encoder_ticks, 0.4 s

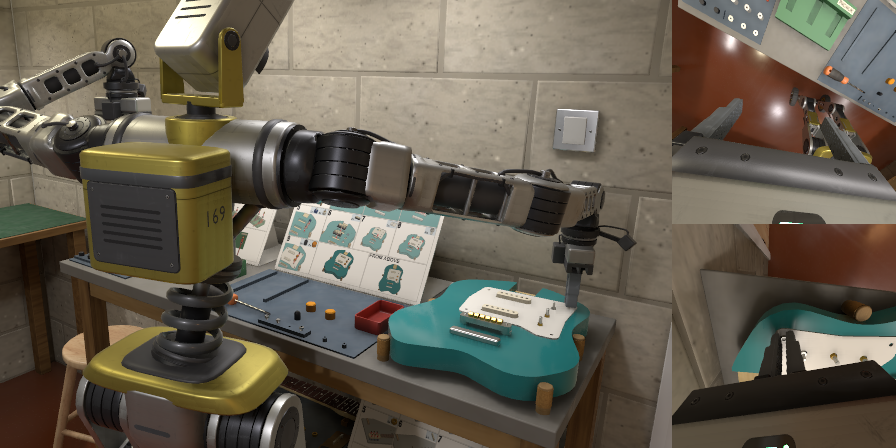R joints 67 60 -68 49 -99 83 72, 481 -550 68, 0 0 -100, -100 -9 0, 8. L joints 128 84 -97 118 -70 115 -141, 305 371 322, 0 0 -100, 0 -100 0, 110. Torso joints 472. Base. Camera -687 -487 503, 90 34 -26, 36 -93 1
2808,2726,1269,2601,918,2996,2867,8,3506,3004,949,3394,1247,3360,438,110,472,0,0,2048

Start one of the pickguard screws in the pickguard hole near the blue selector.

2797,2723,1289,2603,903,3000,3446,0,3506,3003,949,3394,1248,3360,439,110,472,0,0,2048
